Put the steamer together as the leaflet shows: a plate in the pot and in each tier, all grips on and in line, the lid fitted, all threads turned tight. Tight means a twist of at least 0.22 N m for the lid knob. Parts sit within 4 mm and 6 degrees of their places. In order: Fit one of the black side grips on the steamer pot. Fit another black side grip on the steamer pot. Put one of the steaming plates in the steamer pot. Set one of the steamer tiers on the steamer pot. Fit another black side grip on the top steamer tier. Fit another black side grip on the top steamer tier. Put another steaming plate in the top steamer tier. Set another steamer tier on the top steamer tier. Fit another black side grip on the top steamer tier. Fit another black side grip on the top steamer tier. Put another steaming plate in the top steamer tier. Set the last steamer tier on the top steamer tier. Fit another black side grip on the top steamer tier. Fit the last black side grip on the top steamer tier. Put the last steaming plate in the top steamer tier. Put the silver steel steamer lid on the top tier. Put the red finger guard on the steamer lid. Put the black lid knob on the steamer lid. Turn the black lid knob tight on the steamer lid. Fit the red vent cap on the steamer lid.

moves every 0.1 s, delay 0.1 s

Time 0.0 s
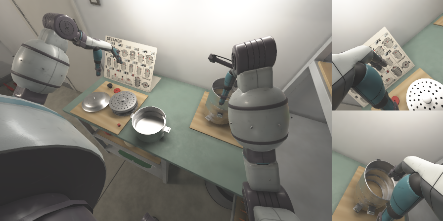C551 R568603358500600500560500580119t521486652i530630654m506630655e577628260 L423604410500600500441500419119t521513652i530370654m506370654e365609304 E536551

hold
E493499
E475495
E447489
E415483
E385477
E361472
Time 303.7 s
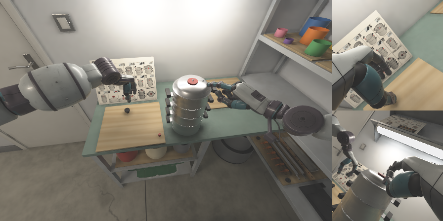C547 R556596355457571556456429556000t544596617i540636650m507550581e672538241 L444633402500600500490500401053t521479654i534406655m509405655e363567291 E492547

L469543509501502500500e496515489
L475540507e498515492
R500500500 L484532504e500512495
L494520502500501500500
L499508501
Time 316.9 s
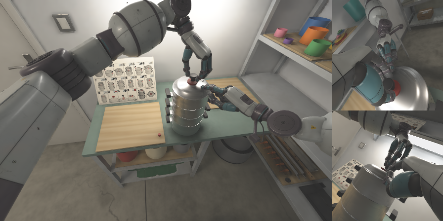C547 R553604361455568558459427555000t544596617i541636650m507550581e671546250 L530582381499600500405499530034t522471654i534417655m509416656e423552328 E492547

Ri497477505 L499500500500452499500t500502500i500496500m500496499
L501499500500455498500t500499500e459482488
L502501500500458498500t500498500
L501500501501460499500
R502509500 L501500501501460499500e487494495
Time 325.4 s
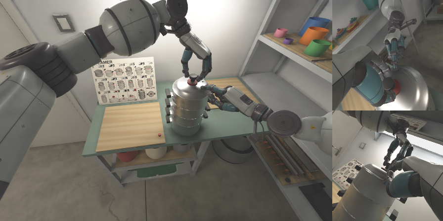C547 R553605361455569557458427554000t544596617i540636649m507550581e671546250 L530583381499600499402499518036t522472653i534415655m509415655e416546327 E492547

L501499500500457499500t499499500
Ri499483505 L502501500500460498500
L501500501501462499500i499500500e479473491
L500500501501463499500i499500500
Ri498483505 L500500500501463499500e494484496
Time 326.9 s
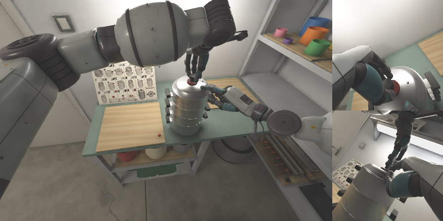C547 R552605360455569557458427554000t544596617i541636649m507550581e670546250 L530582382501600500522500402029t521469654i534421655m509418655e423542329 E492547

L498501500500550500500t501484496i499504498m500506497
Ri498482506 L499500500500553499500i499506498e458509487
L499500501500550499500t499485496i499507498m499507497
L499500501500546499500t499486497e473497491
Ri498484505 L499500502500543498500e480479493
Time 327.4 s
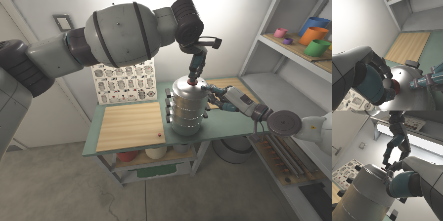C547 R553604360455568558458427554000t544596617i540636650m507550581e671545250 L530582381499600500440499420026t523466653i534420654m509418654e406543324 E492547

Ri498484505 L499500502499541498500e488477495
Ri498483504 L499500503499539498500
L500500503499539498500e507514503
Ri499485504 L500500503499539499500
Ri499483505 L500500503500541499500
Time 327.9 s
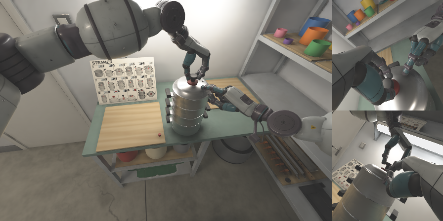C547 R553604360455569558458427554000t544596617i540636650m507550581e671545250 L530582381500600500402500479026t523466653i534420654m508418654e407542324 E492547

L501500503500543499500
L501500503499545500500t498487497e541511512
L501500503499549501500
L501500502499553501500
L502500502499539500500e547495508
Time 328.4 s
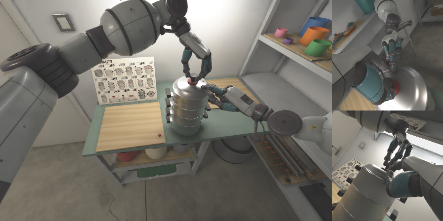C547 R553604360456569558458427555000t544596617i540637649m507550581e671545250 L529582381500600500418500558026t523466653i534420654m508418654e428548330 E492547

L502500501499518500500
L500500501500504501500t497486496
hold
Lt498488497i499505499m500506498
Lt500495499i500502499m500503499
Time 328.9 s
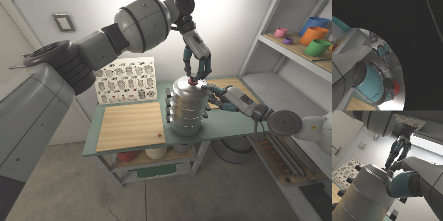C547 R553604360456569558458427555000t544596617i540636650m507550581e671545250 L530582381500600500428500570026t521466653i534421654m508418654e434547331 E492547

L500501501500498500500t501500500i500499500m500501500
L500501500500496500500t501501500m500499500
L500501501500494500500i500499500
L500501501500480500500t500501500i500499500m500499500
L500501501500460500500t500502500i500497500m500498500e455502491
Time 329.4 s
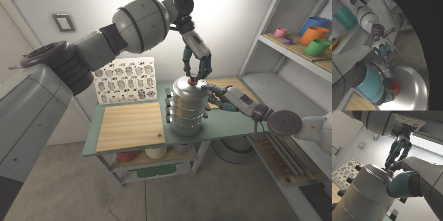C547 R552604360455569558458427555000t544596617i540637650m507550581e671545250 L530582381500600500419500559031t522469654i534419654m508417654e429548330 E492547

L499501500500451500500t500503500i500496500m500497500
L499499500500452499500e449483487
Ri499483504 L500500500500455498500i500498500
L501500501500458498500i500498500e465474488
L501501500500461498500t500499500
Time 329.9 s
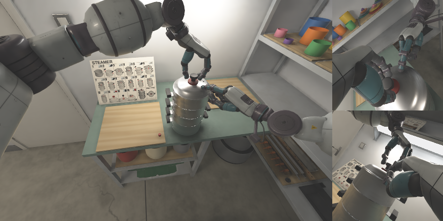C547 R553604361455569558459427555000t544596617i540636649m507550581e671546250 L530582381499600499403499475037t522471653i534414654m508414654e408540324 E492547

L500500501501463499500m501500500
Ri499483505 L500501500501463500500
L501500500501464500500e498496499
L501500501501463500500e504522503
L501502501500461500500e514543507
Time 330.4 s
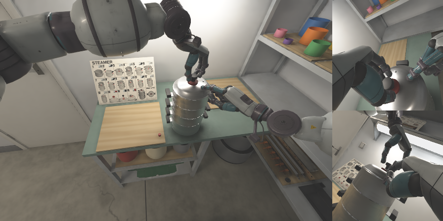C547 R553605361456569557459427555000t544596617i540637649m507550581e671546250 L530582381500600499433499426037t522471653i534413654m509414654e404535323 E492547

L501500502501454500500e527543510
L501501502501447501500t500497500i500501500m500502500
L502500502501442502500t500494500i500505500m500505500
L502499502501444502500
L502500501501465502500t499500500i499505500m500505500e536491509
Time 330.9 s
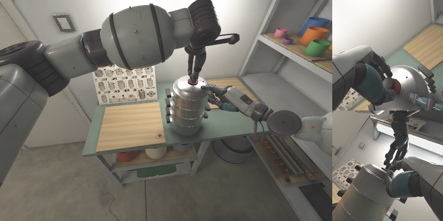C547 R553605361456569558459427555000t544596617i541636649m507550581e671546250 L530582382502600500525499403029t521467654i534417655m509417655e422546329 E492547

L501501501501492503500t500498499i499500500m500501500e510487503
Ri498482505 L499500501500523502500t501493498i499502499m499503498
L499501500500544501500t502487497i500503499m499504498e461501490
L498500500500552500500i500504499m500505498
Ri498482505 L499500500500552499500t500488498i499505499m500505499
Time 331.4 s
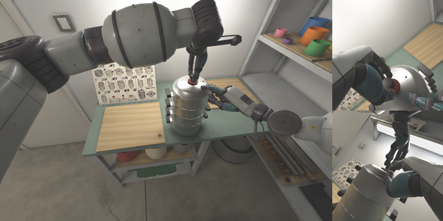C547 R553604361456569558458427555000t544596617i540636650m507550581e671546250 L530582381499600500479500402027t523465653i534417654m509418654e414544326 E492547

L500500501499549498500t499488497i499507498m500506498e468508489
L500500501499545498500t499488497m500507498e475487491
L500500501500541498500e483476494
L499500501500540498500e491484497
L500500501499539498500
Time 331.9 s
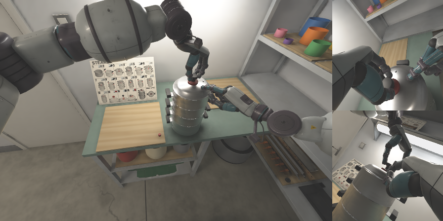C547 R553604360455569558458427554000t544596617i540636649m507550581e671545250 L530582381499600501416500446027t522465653i534418654m509418655e404538323 E492547

L500500501499539499500
Ri499482505 L500500501499540499500
L501500501499541500500e528517509
L501500501499543500500
L501500501499546500500
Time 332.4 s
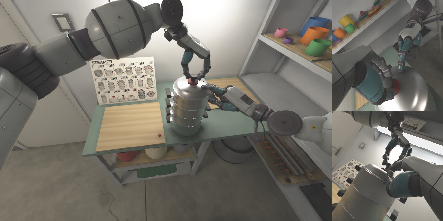C547 R553604360455569558458427554000t544596617i540636650m507550581e671545250 L529582381501600501403500523026t521465653i534418654m509418655e414548326 E492547

Ri499483505 L500501501499551501500e555501513
L501500501500549501500
L501500500500530501500
L501500500499511501500
hold
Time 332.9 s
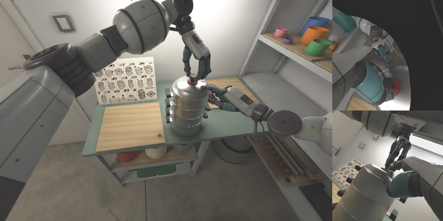C547 R552604360455568558458427554000t544596617i541636650m507550581e671545250 L529582381502600500428501570027t522466653i534419654m509419655e433548330 E492547

hold
Ri498483505 L500500500500498502500t500491498i499503499m500504498
L500500500500497501500t500498500i500501500m500501500
L500501501500496501500t500501500i500499500m500499500
L500501501500492501500
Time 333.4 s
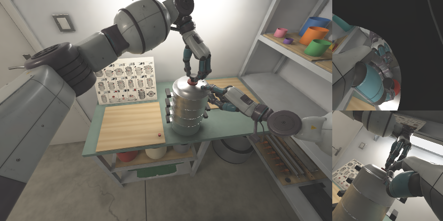C547 R553604360455568558458427554000t544596617i540636650m507550581e671545250 L530582381500600500426500568029t521467654i534418654m509418655e433548330 E492547

L500501501500475501500t501500500i500499500m500499500e470500495
L500501501500457500500t501500500i500499500m500499500
L498500500500450499500t501502500i500497500m500497500e443493487
L499500500500453499500i500497500e451483487
L500499500500456499500t501503500i500498500m500498500
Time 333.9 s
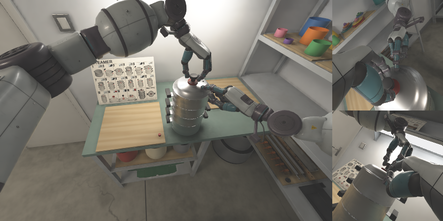C547 R553604360455568558458427554000t544596617i539635650m507550581e671545250 L530582381499600500400499509034t522470654i534415654m509415655e414544326 E492547

L501502500500458499500t500501500m500499500e468477489
L501501501501460499500
L500500501501462499500
Ri499484504 L500501500501462499500i500499501e491492496
L501501501501461499500e500516501
